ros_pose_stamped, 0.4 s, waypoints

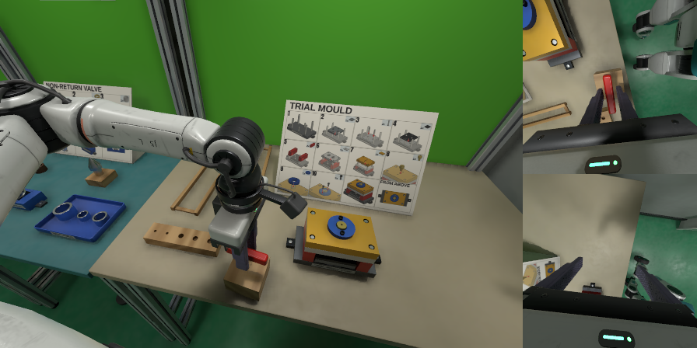R 481 -341 224, 0 0 -100, -99 -16 0, 128. L 347 145 106, 0 0 -100, -100 -4 0, 31. Base. Camera 149 32 510, 71 29 -64, 38 -93 0
right_pose: {position: {x: 0.4806, y: -0.3409, z: 0.2236}, orientation: {x: -0.763, y: 0.646, z: 0.001, w: 0.000}}
right_gripper: {position: 0.1280}
left_pose: {position: {x: 0.3473, y: 0.1449, z: 0.1058}, orientation: {x: -0.722, y: 0.692, z: -0.001, w: 0.001}}
left_gripper: {position: 0.0312}
base: {forward: 0.0000, left: 0.0000, turn_left: 0.000}

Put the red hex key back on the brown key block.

right_pose: {position: {x: 0.4798, y: -0.3406, z: 0.2235}, orientation: {x: -0.763, y: 0.646, z: 0.001, w: 0.000}}
left_pose: {position: {x: 0.3472, y: 0.1449, z: 0.1139}, orientation: {x: -0.718, y: 0.696, z: 0.000, w: 0.001}}
left_gripper: {position: 0.0401}
base: {forward: 0.0007, left: -0.0002, turn_left: -0.001}
